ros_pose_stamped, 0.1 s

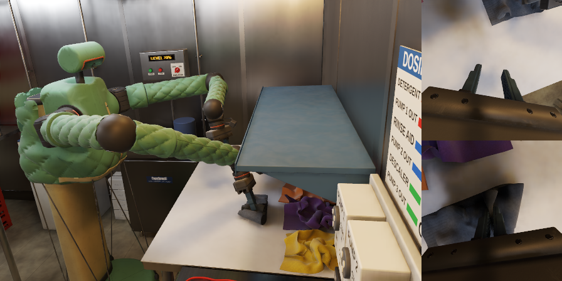R 884 -184 934, 36 -21 -91, -8 -98 20, 8. L 725 7 1064, 21 -13 -97, -52 -85 0, 40. Base. Camera 1104 -1337 1646, -29 89 -34, 96 28 -8
right_pose: {position: {x: 0.8845, y: -0.1837, z: 0.9336}, orientation: {x: 0.977, y: -0.021, z: 0.186, w: 0.104}}
right_gripper: {position: 0.0076}
left_pose: {position: {x: 0.7247, y: 0.0074, z: 1.0643}, orientation: {x: 0.955, y: -0.269, z: 0.119, w: 0.036}}
left_gripper: {position: 0.0404}
base: {forward: 0.0000, left: 0.0000, turn_left: 0.000}

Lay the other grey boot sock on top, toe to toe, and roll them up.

right_pose: {position: {x: 0.8840, y: -0.1784, z: 0.9360}, orientation: {x: 0.976, y: -0.021, z: 0.188, w: 0.105}}
right_gripper: {position: 0.0224}
left_pose: {position: {x: 0.7183, y: 0.0271, z: 1.0647}, orientation: {x: 0.958, y: -0.256, z: 0.127, w: 0.036}}
base: {forward: -0.0002, left: 0.0000, turn_left: 0.000}
